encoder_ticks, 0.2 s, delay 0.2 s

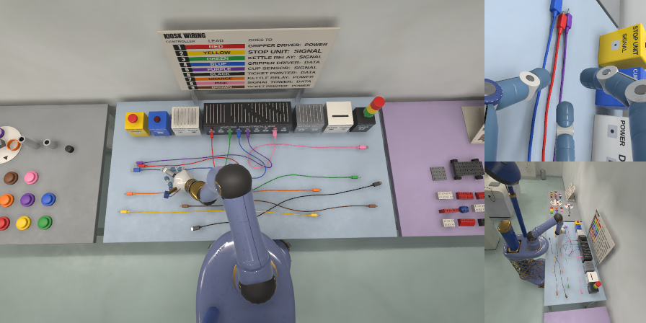R joints -10 50 21 129 -24 -48 43, 463 344 83, 47 72 -52, 86 -24 44, 32, tips 0 -24 147, 21 12 147, -21 12 147. Torso joints 590. Base. Camera 189 39 1264, 26 0 -97, -3 -100 0
1936,2614,2290,3517,1774,1499,2540,32,0,-24,147,21,12,147,-21,12,147,590,0,0,2048

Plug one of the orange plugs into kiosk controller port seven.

1910,2686,2388,3355,1477,1732,2643,32,0,-24,147,20,12,147,-21,12,147,589,0,0,2048
